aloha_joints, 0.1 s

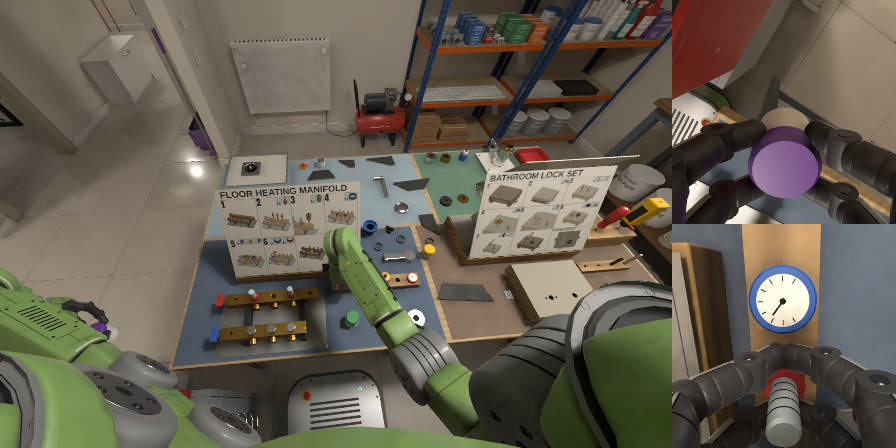R joints -23 -22 60 55 143 112 -13, 428 -51 52, 0 0 -100, -100 1 0, 0, tips 19 -4 145, 18 5 146, -18 5 146, -18 -5 146. L joints 59 -17 81 43 127 138 -80, 300 558 201, 0 0 -100, 86 51 0, 21, tips 18 19 145, 18 -18 145, -18 -17 145, -18 18 145. Torso joints 847. Base. Head -6 54. Camera 105 -5 844, 58 -6 -81, -10 -100 0
[1.023, -0.289, 1.419, 0.754, 2.221, 2.414, -1.404, 0.17, 0.018, 0.019, 0.145, 0.018, -0.018, 0.145, -0.018, -0.017, 0.145, -0.018, 0.018, 0.145, -0.397, -0.386, 1.041, 0.958, 2.501, 1.962, -0.234, 0.00, 0.019, -0.004, 0.145, 0.018, 0.005, 0.146, -0.018, 0.005, 0.146, -0.018, -0.005, 0.146, 0.847, 0.000, 0.000, 0.000, -0.100, 0.950]

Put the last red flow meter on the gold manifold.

[1.024, -0.290, 1.420, 0.754, 2.221, 2.414, -1.405, 0.05, 0.017, 0.003, 0.139, 0.026, 0.007, 0.133, -0.010, 0.006, 0.134, -0.010, -0.007, 0.133, -0.403, -0.435, 1.157, 0.961, 2.445, 2.065, -0.291, 0.00, 0.018, 0.026, 0.124, 0.018, -0.039, 0.110, -0.018, -0.039, 0.109, -0.018, 0.038, 0.109, 0.848, 0.000, 0.000, 0.000, -0.100, 0.949]
